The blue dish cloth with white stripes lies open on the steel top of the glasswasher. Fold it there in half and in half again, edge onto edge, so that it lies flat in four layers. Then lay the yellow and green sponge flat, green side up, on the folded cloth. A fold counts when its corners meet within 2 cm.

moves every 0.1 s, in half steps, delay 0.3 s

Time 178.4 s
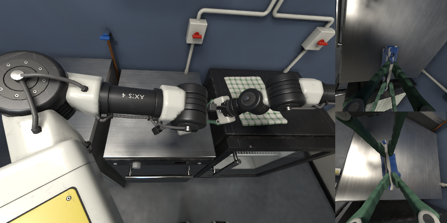C557 R543645338449582525474458587003e654562305 L524646332508589546475457587003e451553292

R504520482508500502500 L506518480508500502500e538498512
R506522482508500502500 L506520480508500502500e538500514
R506522480508500502500 L504520482508500502500e548490513
R506518480508500502500 L504518482506500504500e554484509
R506516482508500502500 L504518482506500504500e554488509
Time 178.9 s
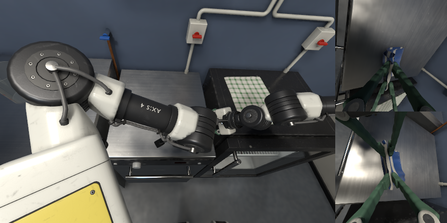C557 R545652332447578533476449582003e657566305 L526652327506583555476448582003e460551295

R506516484506500502500 L504518484506500502500e550496511
R504514486504500502500 L504514486504500502500e544500509
R504514488504500502500 L504514486504500502500e544500507
R506514488 L504512488504500500500e548494503
R504510490504500500500 L504510490504500500500e548488501
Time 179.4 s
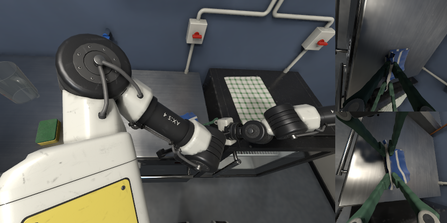C557 R546657327445574538477443579003e659571306 L527657322504580560477442578003e474549298

R502512488504500500500 L504510490504500502500e548490501
R502510488 L502510488e540496500
R504506492502500502500 L500506490
R502504496 L500504496
L500502498
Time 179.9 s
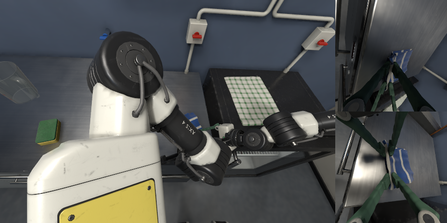C557 R547661324444572541477440577003e660574306 L528661319503577563478439576003e487547299

hold
L500500500502500500500
hold
hold
hold
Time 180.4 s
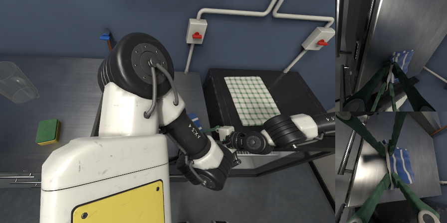C557 R548662323444572541478439576003e660575306 L528662317503577563478439576003e490547299

hold
hold
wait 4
R500490502496500498500 L498490502494500498500
R502478504492500498500 L498478502490500498500
R500474502488500496500 L498472502488502496500
